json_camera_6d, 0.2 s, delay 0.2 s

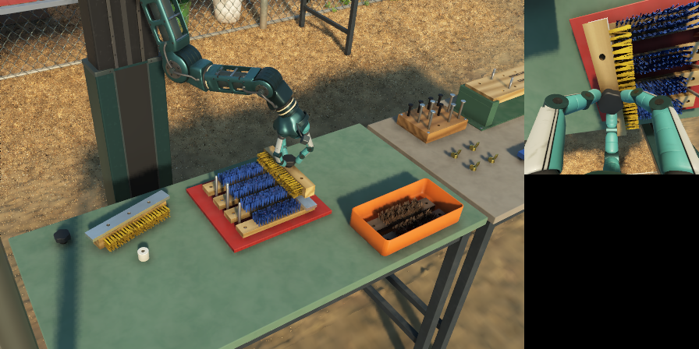R 75 -47 1572, -4 79 61, -99 -13 11, 34, tips 0 -27 151, 20 12 152, -22 12 152. Base. Camera 1044, 4 -79 -61
{"arm": {"position": [0.075, -0.047, 1.572], "rotation": [-0.162, 0.595, -0.788, -0.986, -0.126, 0.107], "gripper": 0.034, "thumb": [0.000, -0.027, 0.151], "index": [0.020, 0.012, 0.152], "middle": [-0.022, 0.012, 0.152]}, "base": [0.000, 0.000, 0.000]}

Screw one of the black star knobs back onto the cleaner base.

{"arm": {"position": [0.077, -0.046, 1.572], "rotation": [-0.170, 0.593, -0.787, -0.985, -0.132, 0.114], "gripper": 0.042, "thumb": [0.000, -0.031, 0.151], "index": [0.024, 0.014, 0.152], "middle": [-0.025, 0.014, 0.151]}, "base": [0.000, 0.000, 0.000]}
